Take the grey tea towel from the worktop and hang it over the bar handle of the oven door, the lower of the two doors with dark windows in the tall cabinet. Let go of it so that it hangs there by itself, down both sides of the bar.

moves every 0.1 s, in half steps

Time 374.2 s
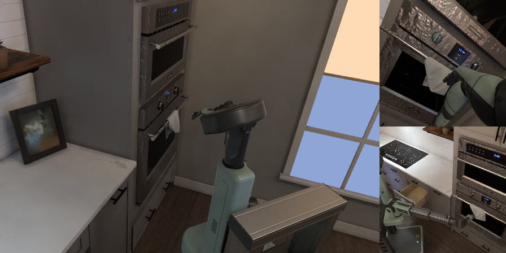C528 R541729691468594513413466536096t515488623i521606624m504606625r487607622e582694653

hold
hold
hold
hold
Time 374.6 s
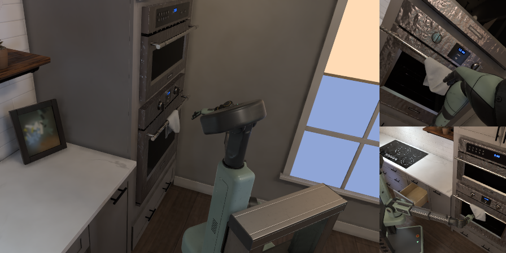C528 R541729691468594513413466536096t515488623i521606624m504606625r487607622e582694653

hold
hold
hold
hold
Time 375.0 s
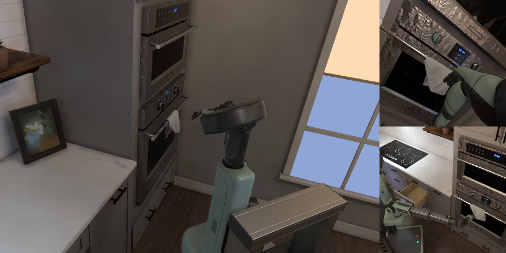C528 R541729691468594513413466536096t515488623i521606624m504606625r487607622e582694653

hold
hold
hold
hold
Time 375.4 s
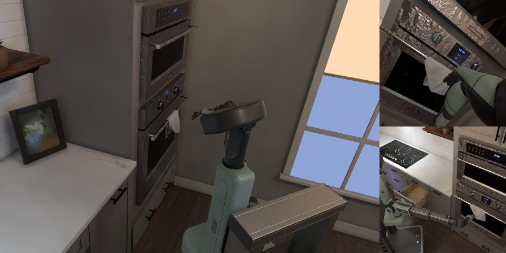C528 R541729691468594513413466536096t515488623i521606624m504606625r487607622e582694653

done
